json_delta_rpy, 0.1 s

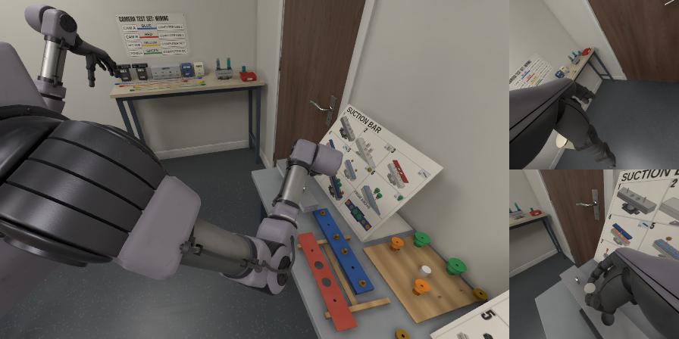R 627 -319 104, 16 62 -77, 92 -37 -11, 7, tips 14 32 124, 22 62 125, 5 45 63, -12 43 56, -28 40 51. L 593 425 346, 0 0 -100, -100 0 0, 96, tips 15 12 123, 26 -105 124, 5 -106 125, -16 -106 122, -40 -102 103. Base. Camera -51 -409 623, 74 27 -62, 35 -94 1

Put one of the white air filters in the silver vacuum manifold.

{"right": {"position": {"x": -0.3, "y": 0.7, "z": -1.7}, "grip": 0.00, "thumb": {"thumb_x": 1.1, "thumb_y": -0.5, "thumb_z": 0.8}}}
